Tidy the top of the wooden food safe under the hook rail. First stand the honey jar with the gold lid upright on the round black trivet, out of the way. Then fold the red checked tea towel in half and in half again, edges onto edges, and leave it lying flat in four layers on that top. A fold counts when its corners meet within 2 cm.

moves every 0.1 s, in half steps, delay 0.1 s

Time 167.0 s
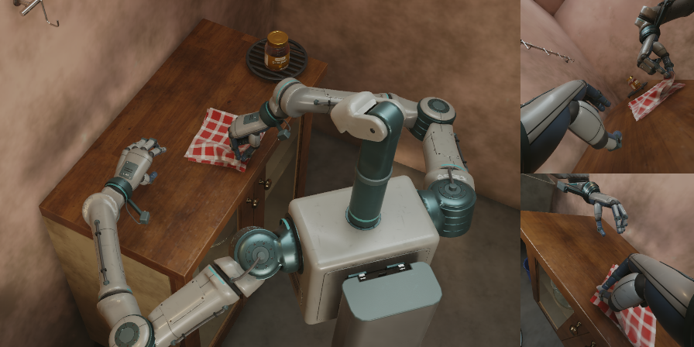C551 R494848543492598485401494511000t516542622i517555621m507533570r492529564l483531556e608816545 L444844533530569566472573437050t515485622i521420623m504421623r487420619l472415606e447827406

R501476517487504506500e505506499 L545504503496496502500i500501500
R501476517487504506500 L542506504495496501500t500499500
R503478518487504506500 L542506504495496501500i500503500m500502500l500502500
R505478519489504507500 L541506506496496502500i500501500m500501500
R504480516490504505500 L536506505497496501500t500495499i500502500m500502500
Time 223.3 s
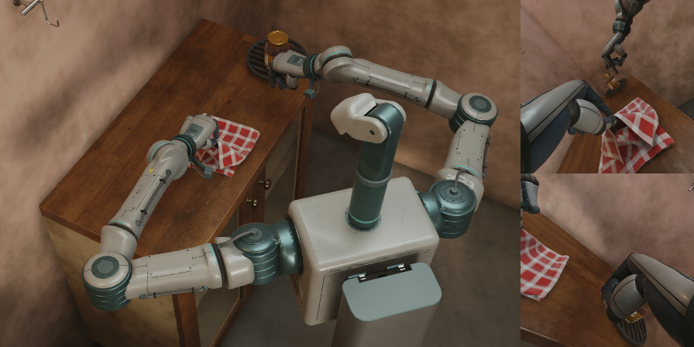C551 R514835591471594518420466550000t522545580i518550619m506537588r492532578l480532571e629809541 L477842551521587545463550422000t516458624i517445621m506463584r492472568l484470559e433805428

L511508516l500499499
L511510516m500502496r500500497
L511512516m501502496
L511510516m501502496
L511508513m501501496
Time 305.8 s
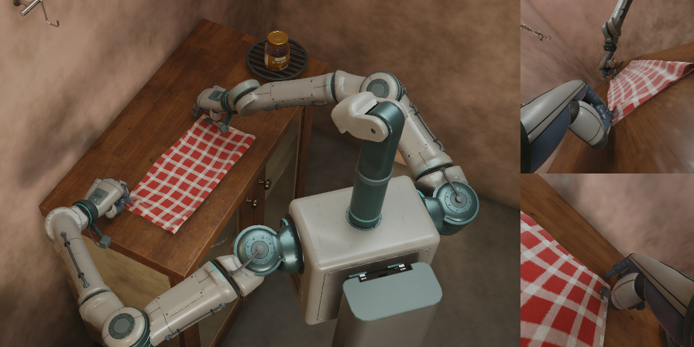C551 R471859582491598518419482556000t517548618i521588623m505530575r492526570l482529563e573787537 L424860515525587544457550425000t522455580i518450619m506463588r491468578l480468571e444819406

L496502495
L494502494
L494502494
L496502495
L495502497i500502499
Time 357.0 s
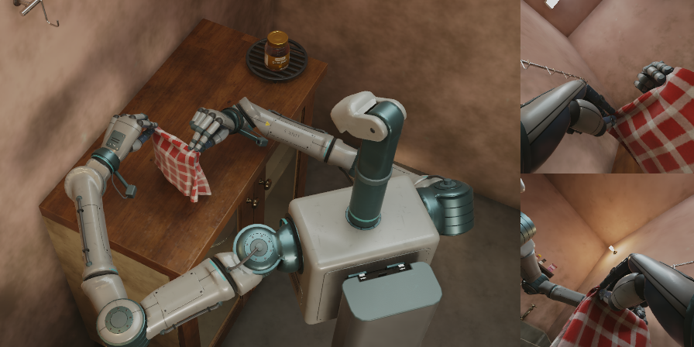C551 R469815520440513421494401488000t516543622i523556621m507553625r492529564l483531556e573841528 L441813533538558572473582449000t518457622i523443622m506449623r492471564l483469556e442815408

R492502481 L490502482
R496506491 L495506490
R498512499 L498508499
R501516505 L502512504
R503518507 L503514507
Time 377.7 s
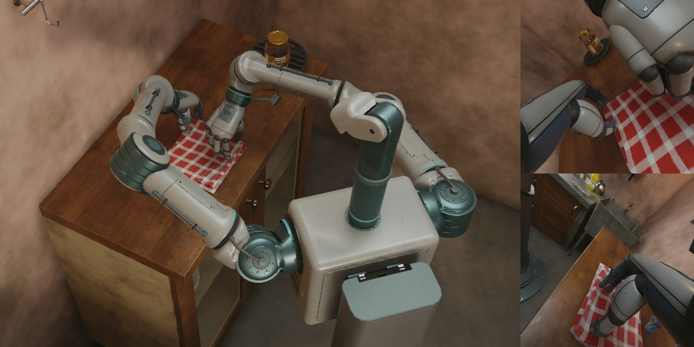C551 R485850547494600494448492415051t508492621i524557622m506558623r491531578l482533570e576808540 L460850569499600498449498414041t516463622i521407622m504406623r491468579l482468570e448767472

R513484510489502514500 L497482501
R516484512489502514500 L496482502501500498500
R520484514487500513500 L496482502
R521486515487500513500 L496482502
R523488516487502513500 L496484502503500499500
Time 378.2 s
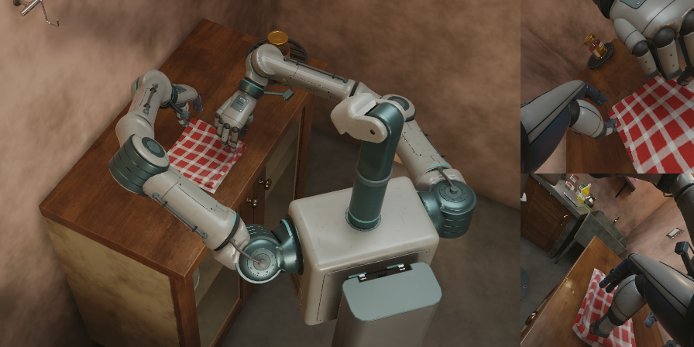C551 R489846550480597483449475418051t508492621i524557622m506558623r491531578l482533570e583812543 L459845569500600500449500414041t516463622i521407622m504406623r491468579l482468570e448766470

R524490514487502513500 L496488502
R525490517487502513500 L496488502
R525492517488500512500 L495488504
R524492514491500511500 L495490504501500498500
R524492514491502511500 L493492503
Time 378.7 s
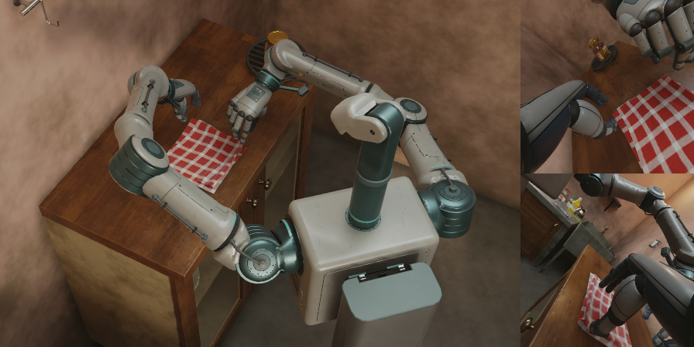C551 R495842554468591473452460422051t508492621i524557622m506558623r491531578l482533570e591816544 L458841570501600502449502414041t516463622i521407622m504406623r491468579l482468570e448766469

R521496515492502509500 L495494501
R518496513493500508500e509514496 L498494503
R516498512494500506500 L498496503
R510500506495500504500
L498500499503500499500
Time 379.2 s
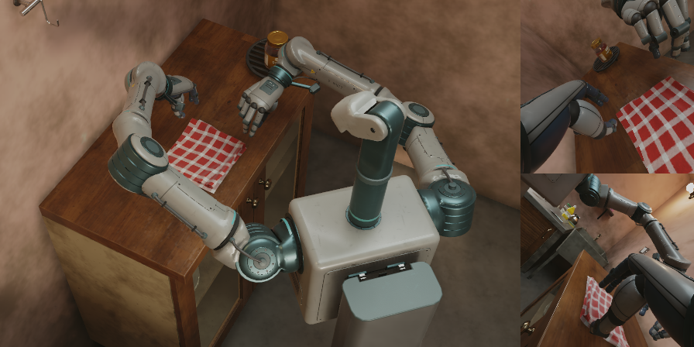C551 R500840557460586467455451426051t508492621i524557622m506558623r491531578l482533570e595819544 L457839571502600502449503414041t516463622i521407622m504406623r491468579l482468570e447765469

hold
R498500499 L500500500500500500500
hold
Le494508499
Le484522492
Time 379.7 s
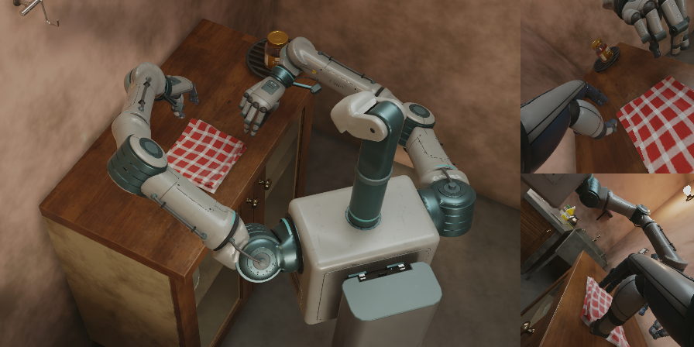C551 R501841557460585466456450426051t508492621i524557622m506558623r491531578l482533570e596820544 L457839571502600503449503414041t516463622i521407622m504406623r491468579l482468570e447766469

Le475534487
Le472540488
Le472544488
Le476544490
Le479546492
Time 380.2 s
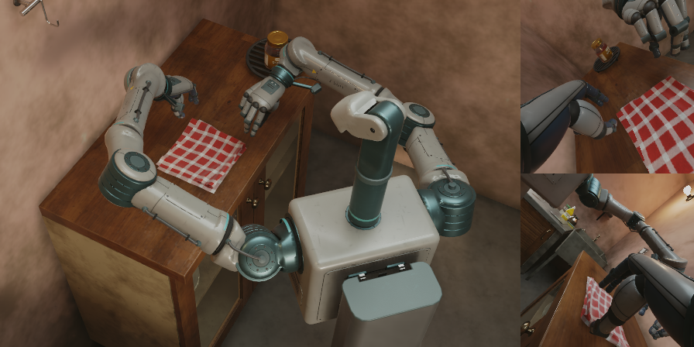C551 R501841557460585466456450426051t508492621i524557622m506558623r491531578l482533570e596819544 L457839571502600503449503414041t516463622i521407622m504406623r491468579l482468570e441774466

Le481546493
Le484544495
Le486542496
Le489542498
Le491540499
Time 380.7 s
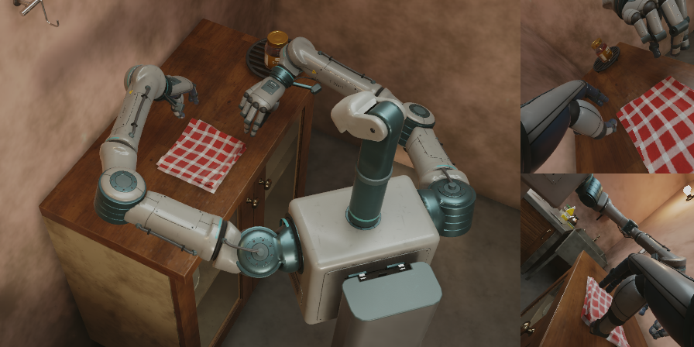C551 R501840558460585466456450426051t508492621i524557622m506558623r491531578l482533570e596819544 L457839571502600503449503414041t516463622i521407622m504406623r491468579l482468570e436789465

Le493542500
Le495540501
Le496538502
hold
hold
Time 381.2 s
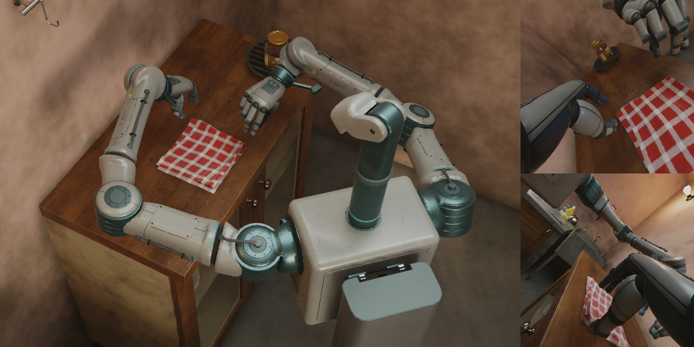C551 R501841558460585466455450426051t508492621i524557622m506558623r491531578l482533570e596820544 L457839571502600503449503414041t516463622i521407622m504406623r491468579l482468570e434797465

hold
hold
Rt505503502i500505501m500502501
Rt534522503i503527502m501515504r500503507l500500502
Rt559549492i505556492m501548502r497522529l498505513
Rt557573472i504569475m499574485r493571537l487536531
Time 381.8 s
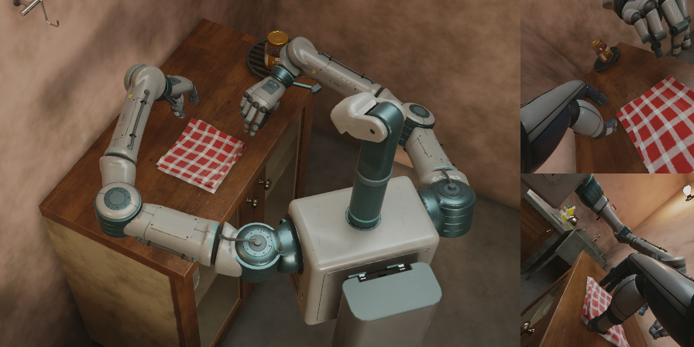C551 R501841558460585466456450426052t519497624i525566623m506562625r491532580l482533571e596820544 L457839571502600503449503414041t516463622i521407622m504406623r491468579l482468570e434798465

Rt524582456i500553471m497569473r492596513l480573519
Rt492566460i497526479m497540477r495583485l479573499
Rt481538476i498509491r498544476l488548484
Rt487513493i498499501m500502498l497515491
Rt494495506i494479518m499482513r500497503l499503497
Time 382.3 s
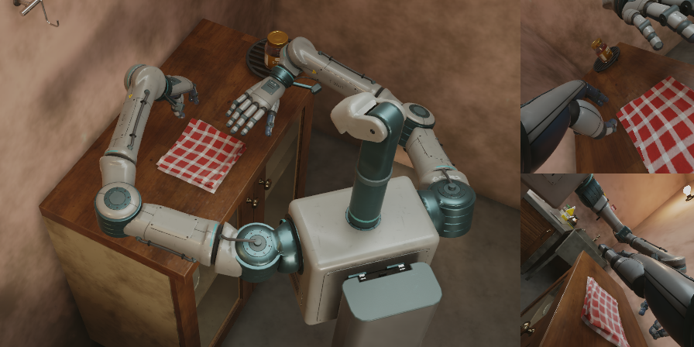C551 R501841558460585466456450426028t565598576i527638595m504645603r483636599l459611590e596820544 L457839571502600503449503414041t516463622i521407622m504406623r491468579l482468570e434798465

Rt492480512i490448527m499438520r502460522l502484510
Rt482466511i493426520m501408499r505415511l509450513
Rt471458501i498436506m503416471r507408482l517430496
Rt473465493m501452466r507436462l517439477
Rt482477493i500487498l517471475
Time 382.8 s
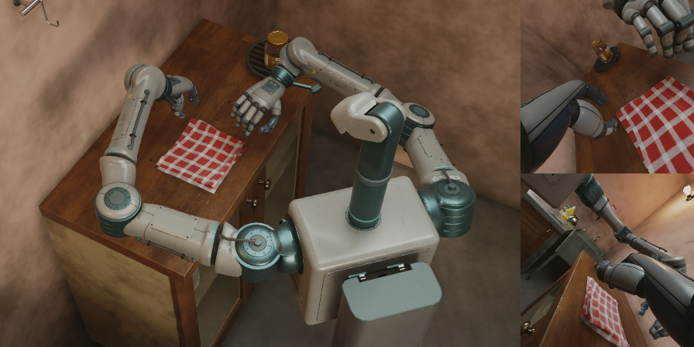C551 R501841558460585466456450426000t541569588i517565622m505554610r487558610l463564601e596820544 L457839571502600503449503414041t516463622i521407622m504406623r491468579l482468570e434798465

Rt490489496i500496499m501496492l508490483
Rm501499496r501498494l503497492
R500500504501504498500t497498499i500497499r500499497l500498496 L497500493500498500500
R500498512501510498500l501499497 L494500483500492500500
R500496516501516498500t499499499 L492498474500486500500
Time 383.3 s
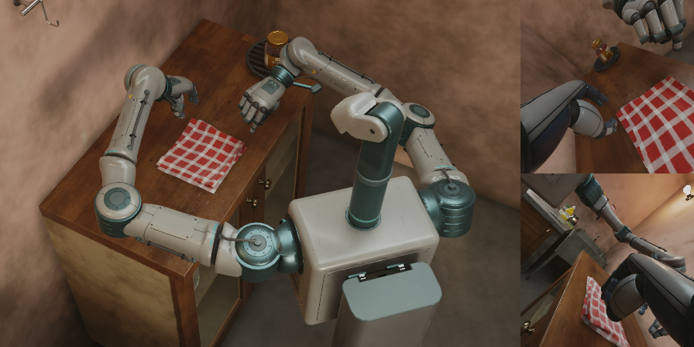C551 R501841558460585467454450426000t522546581i518551619m506537587r491532578l480533573e596820544 L457839571502600503449503414041t516463622i521407622m504406623r491468579l482468570e434798464

R499496518502520497500 L490498470500484500500
R499496521503522495500 L491500469500482500500
R497498524502524497500 L490502466500480500500
R497498524502526497500 L491500464500480500500
R496498526501528494500 L494502464500478500500
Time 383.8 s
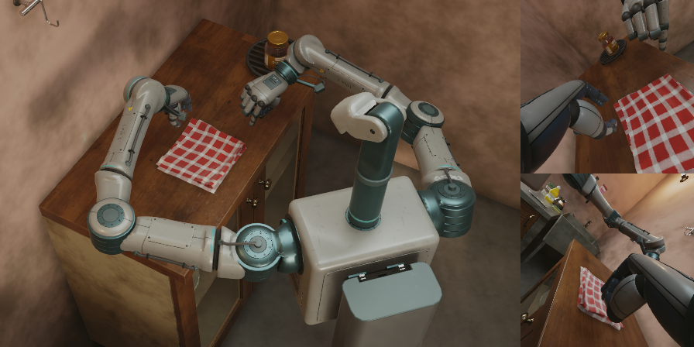C551 R500840564457587476440453435000t522545580i518550619m506537587r491531578l481532571e601819544 L454839563501600503463504407041t516463622i521407622m504406623r491468579l482468570e432798454

R495496525503530495500 L496502465500476500500
R493496526503530495500 L496502465500474500500
R493498526503532495500 L498502464500474500500
R493500526503532495500e522494499 L500502465500474500500
R493498526503532495500 L502504466497474501500
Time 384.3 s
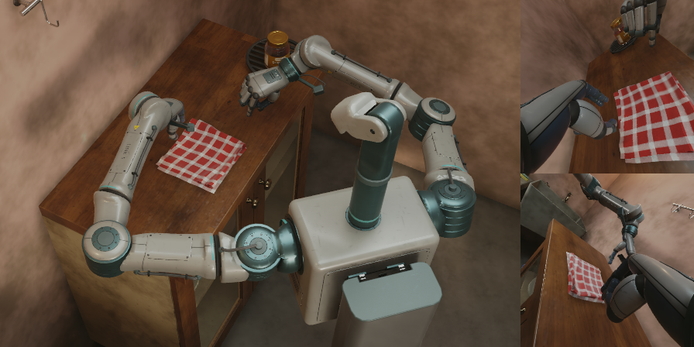C551 R499839571457590490422458454000t522545580i518550619m506537587r491531578l481532571e608816545 L453839553501600504486504401041t516463622i521407622m504406623r491468579l482468570e431801442

R491500527503534495500 L504504470497472501500
R488500528503536495500 L508504472500470500500
R483502525502536497500 L510504471500470500500
R470502522501534498500 L516506473498470499500
R455504520499534497500e475476503 L522510476497472498500
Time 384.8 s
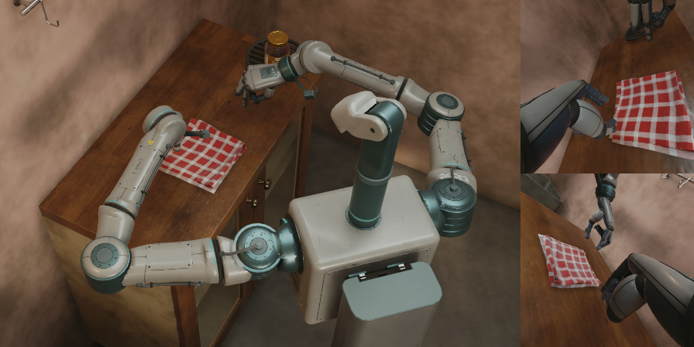C551 R496840579461592505409463481000t522545580i518550619m506537587r491531578l481532571e612811545 L454840544499600504513504401041t516463622i521407622m504406623r491468579l482468570e432802435

R442508519499536497500 L528514477496472500500
R435512515501534498500 L530514481496470500500
R432512508501534498500 L531514484498470499500
R432512504499534497500e433454495 L530514485500472500500
R437514500501532498500 L525516489498474499500e498502527
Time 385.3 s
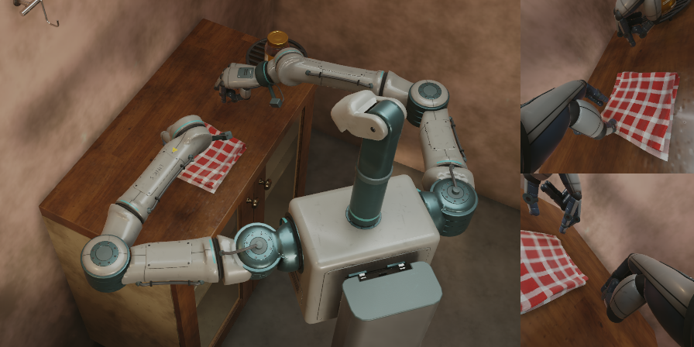C551 R481842584467593516407465512000t522545580i518550619m506537587r491531578l481532571e600802546 L462843538500600501540501409041t516463622i521407622m504406623r491468579l482468570e432801436

R444518497501530498500e435464484 L522518495498474499500
R454520496500526500500 L517520499497478498500
R462518493502520501500 L512516500498484499500
R471528490500516500500 L510520499497488501500
R477532491500514500500 L509522501497490501500
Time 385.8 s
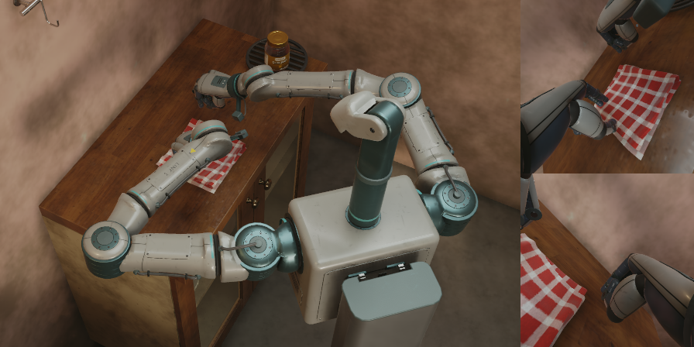C551 R467847583472593523413466535000t522545580i518550619m506537587r491531578l481532571e584795542 L467848536500600500559500419041t516463622i521407622m504406623r491468579l482468570e431800443

R481534493501510498500 L506522501498492499500
R482534491501508498500 L503520502498492499500
R486526492500506500500 L502514501
hold
hold
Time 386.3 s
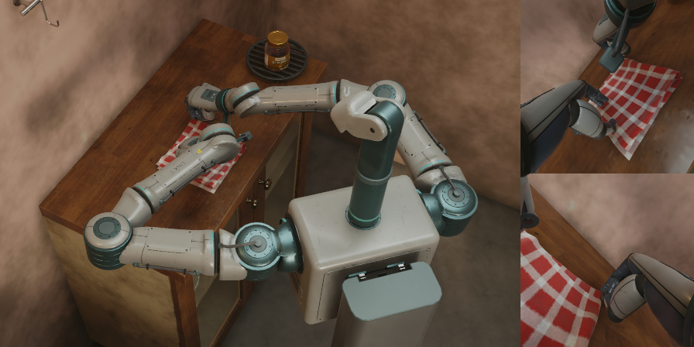C551 R462855581475594525416466543000t522545580i518550619m506537587r491531578l481532571e577799540 L469854537501600498565498424041t516463622i521407622m504406623r491468579l482468570e431800448

hold
R500502500 L500502500e499510497
R498506499 L498506499
R499510497 L498508499
R498508499 L500506500
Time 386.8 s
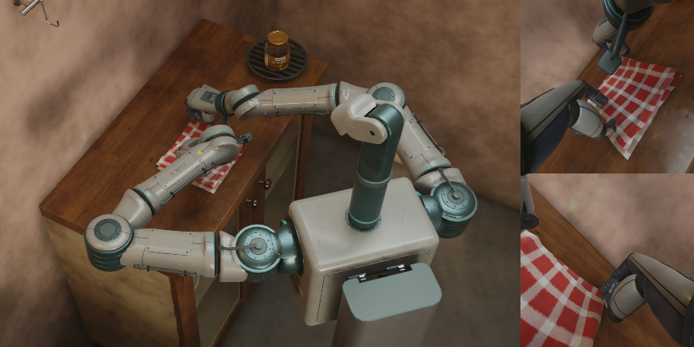C551 R461856581475594525416466543000t522545580i518550619m506537587r491531578l481532571e577800540 L469855536501600498565498424041t516463622i521407622m504406623r491468579l482468570e431802448

R501512498 L501510498
R500510500 L500510500
R498512499 L500510500
R498512499 L500508500
R501510498 L500508500
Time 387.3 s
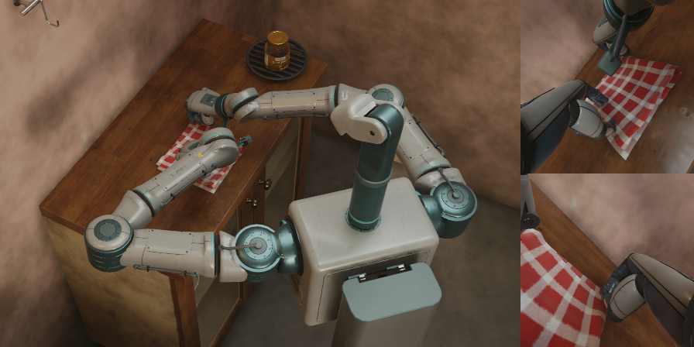C551 R461859581475594525416466543000t522545580i518550619m506537587r491531578l481532571e576801540 L469857536501600498565498424041t516463622i521407622m504406623r491468579l482468570e431802448

R501506498 L500506500
hold
hold
R501506503
R501506505
R503506507
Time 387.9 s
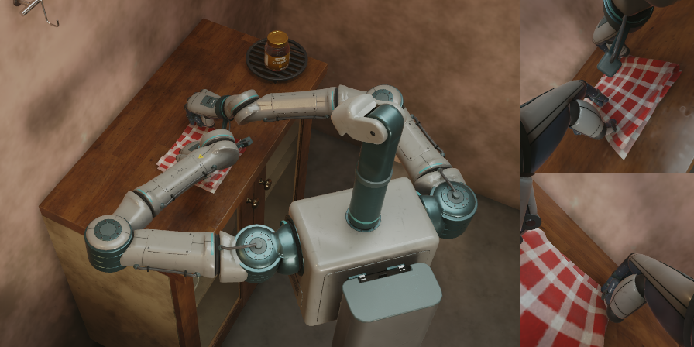C551 R461860580475593526416466543000t522545580i518550619m506537587r491531578l481532571e576802540 L469858536501600498565498424041t516463622i521407622m504406623r491468579l482468570e431802448

R503506507
R504506509
R504506509
R504506509i500499500
R504506509
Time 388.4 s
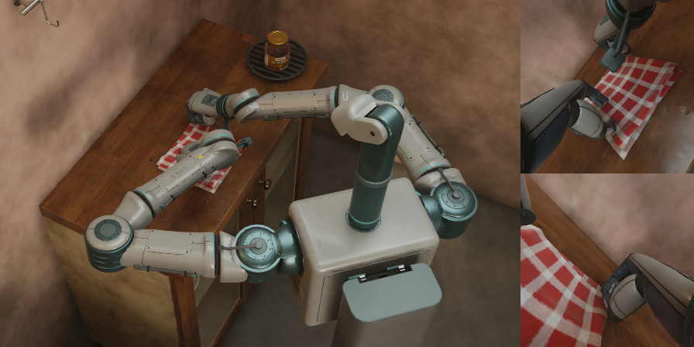C551 R462860581475593525416466543000t522545580i518550619m506537587r491531578l481532571e577802540 L469858536501600498565498424041t516462622i521407622m504405623r491468579l482468570e431802448

R504506509
R504508509
R504508509
R505506508
R505506508i500501500
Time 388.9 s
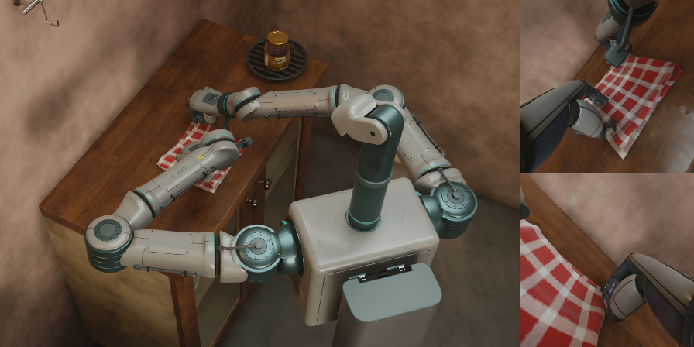C551 R462860583475593525416466543000t522545580i518549619m506537587r491531578l481532571e577802541 L469858536501600498565498424041t516462622i521407622m504405623r491468579l482468570e431802448

Ri500501500
Ri500501500
Ri500501500
hold
R501508505
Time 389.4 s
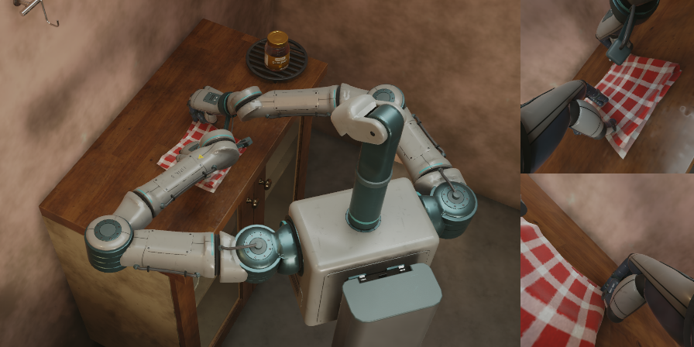C551 R463860583475593525416466543000t522545580i518549619m506537587r491531578l481532571e577802541 L469858536501600498565498424041t516462622i521407622m504405623r491468579l482468570e431802448

R502508508i500500499
R504506509i500498499
Ri500497499
R503506507
Ri501496499
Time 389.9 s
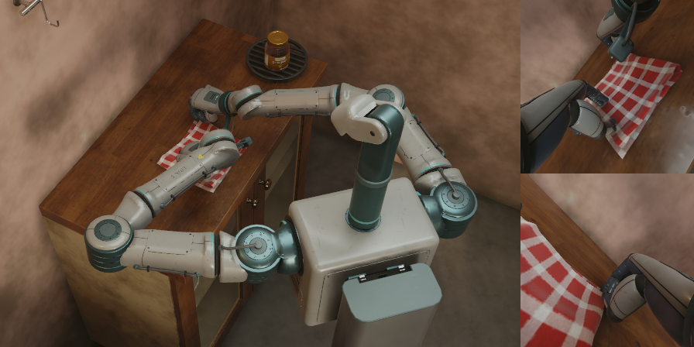C551 R463860584475593525416466543000t522545580i518547618m506537587r491531578l481532571e577802541 L469858536501600498565498424041t516462622i521407622m504405623r491468579l482468570e431802448

Ri501495498
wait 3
Ri500498499
hold
hold
R502504501
R500500500
R499496502
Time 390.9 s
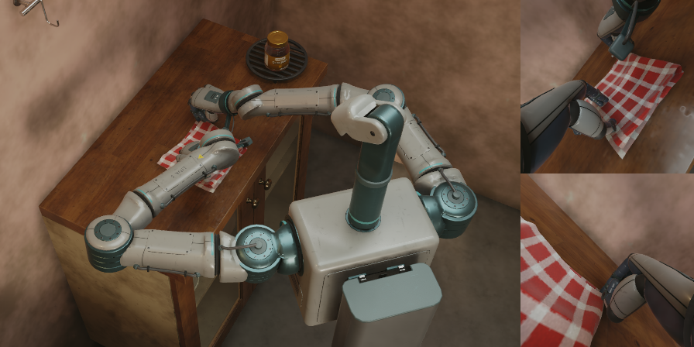C551 R463859585475593525416466543000t522545580i519543616m506537587r491531578l481532571e578802541 L469858536501600498565498424041t516462622i521407622m504406623r491468579l482468570e431802448

R499492502
R500490500i500502501
R500490500i499504502
R500492500i499505502
R501492498
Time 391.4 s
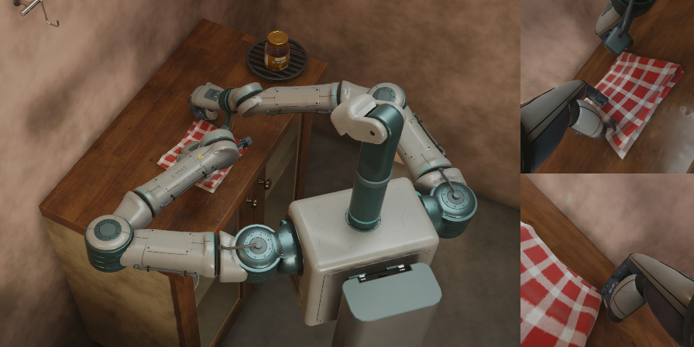C551 R463858585475593525416466543000t522545580i519544617m506537587r491531578l481532571e578800541 L469858536501600498565498424041t516462622i521407622m504406623r491468579l482468570e431802448

R502492497i500503501
R502490497i500501501
R503492495
R504494493
R504494493i499501500
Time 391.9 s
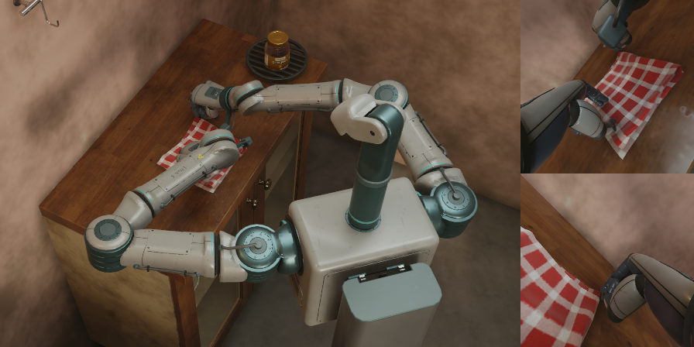C551 R464855584475593525416466543000t522545580i518548619m506537587r491531578l481532571e579798541 L469858536501600498565498424041t516462622i521407622m504406623r491468579l482468570e431802448

R504496493
R502498492i500501500
hold
hold
R500500500
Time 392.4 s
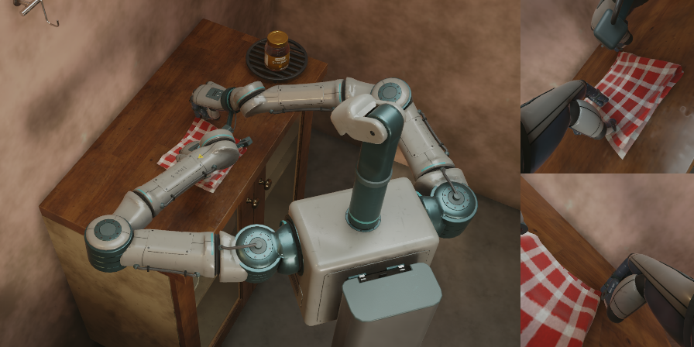C551 R465854582475593525416466543000t522545580i518550619m506537587r491531578l481532571e580797541 L469858536501600498565498424041t516462622i521407622m504406623r491468579l482468570e431802448

R504500498
R505502496
R506502494
R506504494
R509504493
R509506493
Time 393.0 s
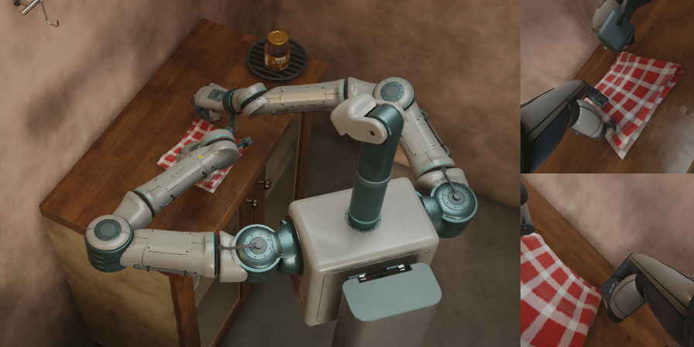C551 R466854581475593525416466543000t522545580i518550619m506537587r491531578l481532571e582797542 L469858536501600498565498424041t516462622i521407622m504406623r491468579l482468570e431802448

R506506494
R502508497
R501508498
R501508498
R500508500
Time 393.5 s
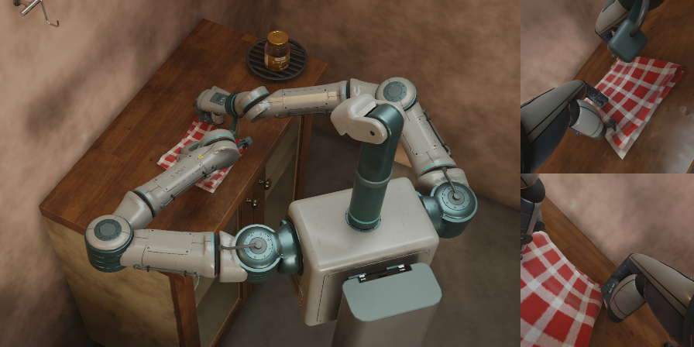C551 R468856579475593525416466543000t522545580i518550619m506537587r491531578l481532571e583798542 L469858536501600498565498424041t516462622i521407622m504406623r491468579l482468570e431802448

R500510500
R500510500
R500508500
hold
hold
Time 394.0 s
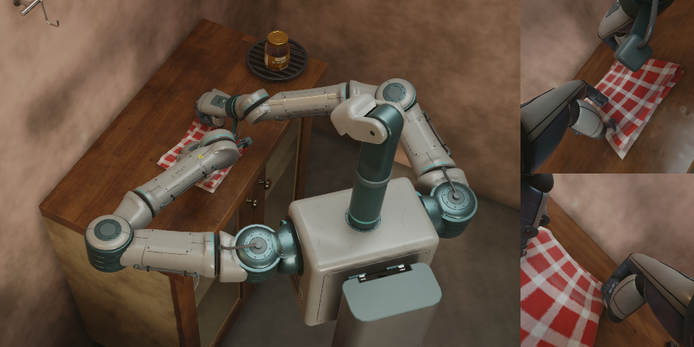C551 R468858579475593525416466543000t522545580i518550619m506537587r491531578l481532571e583799543 L469858536501600498565498424041t516462622i521407622m504406623r491468579l482468570e431802448

hold
R501500503
hold
R502500504
R502502504
R502502504
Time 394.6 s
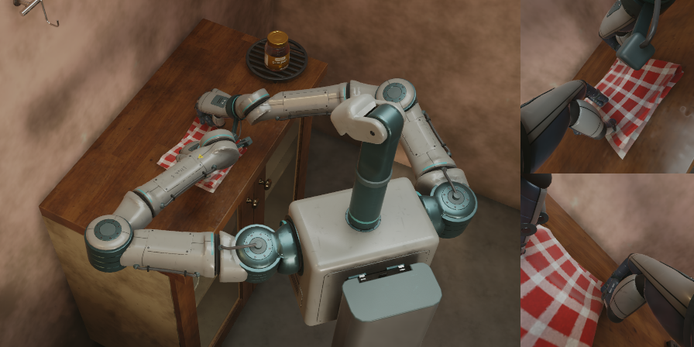C551 R468858580475593525416466543000t522545580i518550619m506537587r491531578l481532571e584799543 L469858536501600498565498424041t516462622i521407622m504406623r491468579l482468570e431802448

R502500504
R502500504
R501500503
hold
R499500502
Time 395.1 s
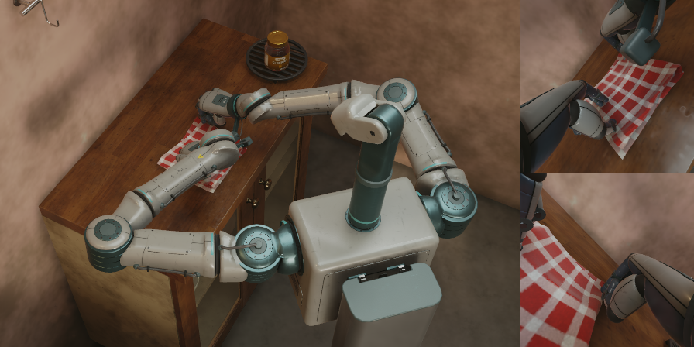C551 R469858581475594525416466543000t522545580i518550619m506537587r491531578l481532571e584799543 L469858536501600498565498424041t516462622i521407622m504406623r491468579l482468570e431802448

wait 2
R500496500
R500492500
R500492500
R498494499
R498496496e502506501
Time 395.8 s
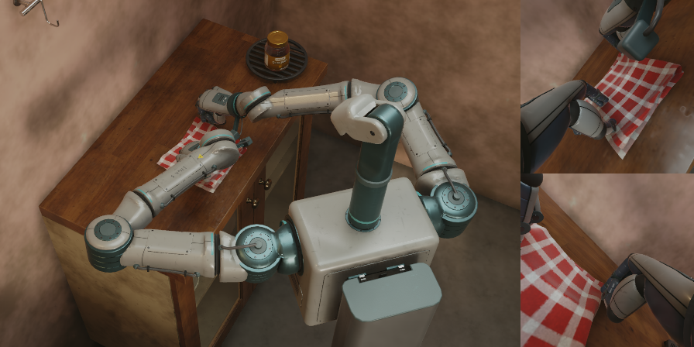C551 R469857581475593525416466543000t522545580i518550619m506537587r491531578l481532571e584798543 L469858536501600498565498424041t516462622i521407622m504406623r491468579l482468570e431802448

R494500494
R494504494
R494504494
R498508496
R499508497
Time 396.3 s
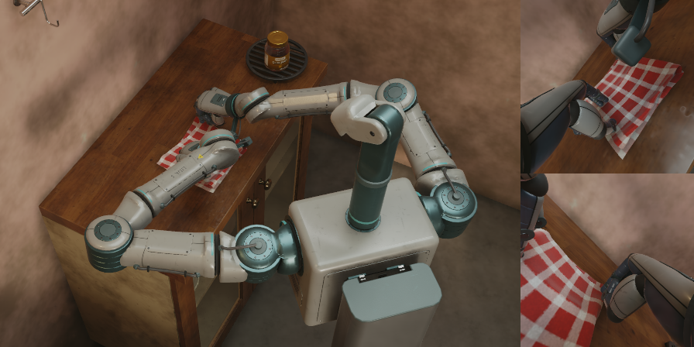C551 R468857579475593525416466543000t522545580i518550619m506537587r491531578l481532571e584799543 L469858536501600498565498424041t516462622i521407622m504406623r491468579l482468570e431802448

R498510499
R498508499
hold
hold
R501502503
R502502504
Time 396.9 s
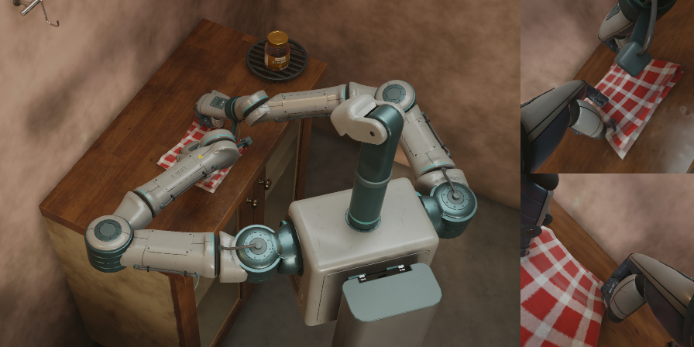C551 R468859579475593525416466543000t522545580i518550619m506537587r491531578l481532571e583800543 L469858536501600498565498424041t516462622i521407622m504406623r491468579l482468570e431802448

R502502504
R502500504
R501500505
R501502505
R502502504
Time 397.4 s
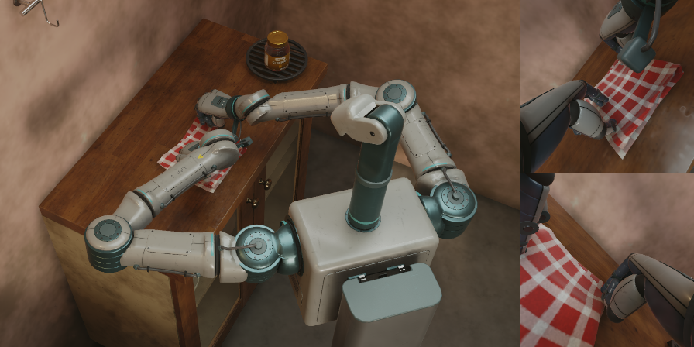C551 R468859580475593525416466543000t522545580i518550619m506537587r491531578l481532571e584800543 L469858536501600498565498424041t516462622i521407622m504406623r491468579l482468570e431802448

R502502504
Ri499500500
hold
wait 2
R501500503
hold
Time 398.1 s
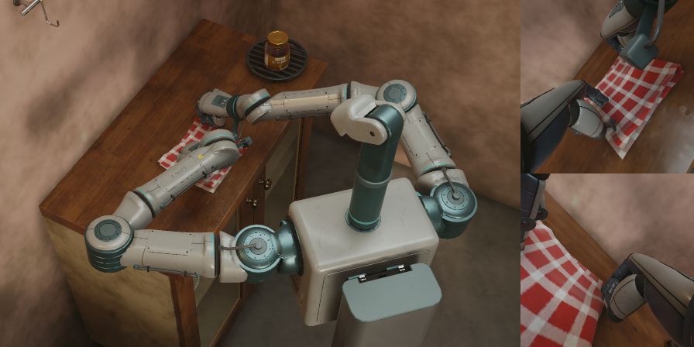C551 R469859580475593525416466543000t522545580i518550619m506537587r491531578l481532571e584800543 L469858536501600498565498424041t516462622i521407622m504406623r491468579l482468570e431802448

R501502505
hold
R501500503
R502500504i500499500
hold
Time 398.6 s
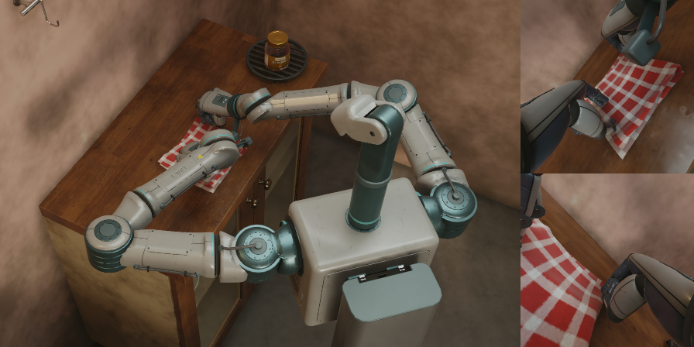C551 R469859581475593525416466543000t522545580i518550619m506537587r491531578l481532571e584800543 L469858536501600498565498424041t516462622i521407622m504406623r491468579l482468570e431802448

R501502503
hold
hold
R500500500
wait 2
L499500502
hold
L500500500
hold
L501498498
L503500499
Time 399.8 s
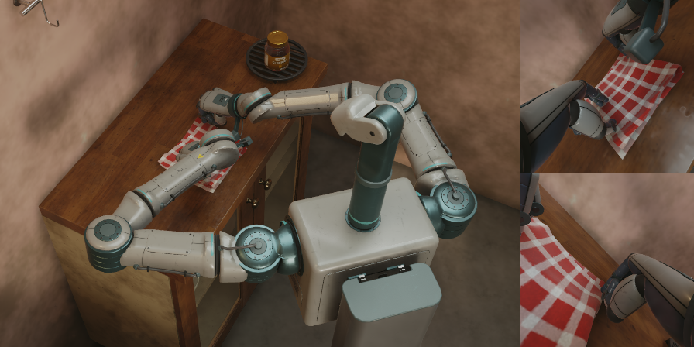C551 R469859581475593525416466543000t522545580i518550619m506537587r491531578l481532571e584800543 L469858536501600498565498424041t516462622i521407622m504406623r491468579l482468570e431802448

L503500499
L503500499
L504500498
L504500498
L503500499
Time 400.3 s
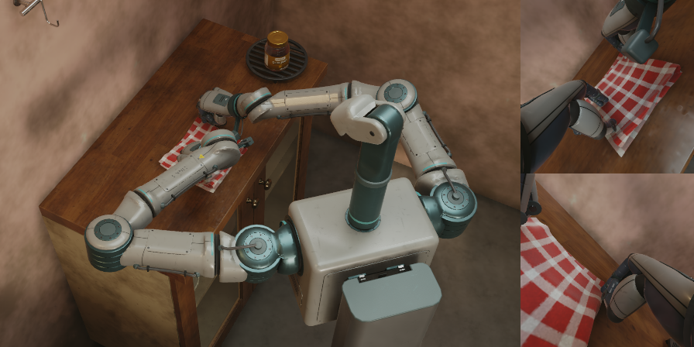C551 R469859581475593525416466543000t522545580i518550619m506537587r491531578l481532571e584800543 L470857536501600498565498424041t516463622i521407622m504406623r491468579l482468570e431802448

L503500499
L503500499
hold
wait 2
Ri499500500 L501500498
L503500499
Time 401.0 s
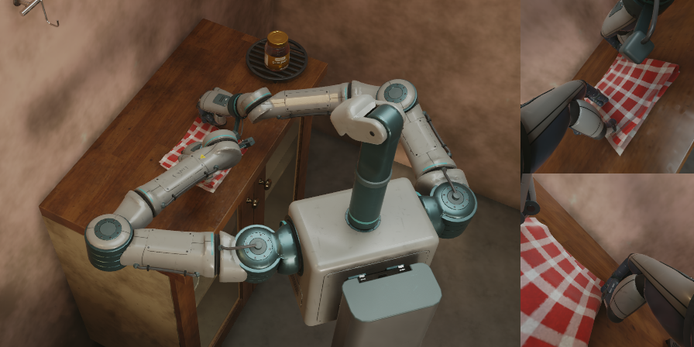C551 R469859581475593525416466543000t522545580i518550619m506537587r491531578l481532571e584800543 L470857536501600498565498424041t516463622i521407622m504406623r491468579l482468570e431802448

L503500499
L503500499
L504500498
L504500498
L503500499
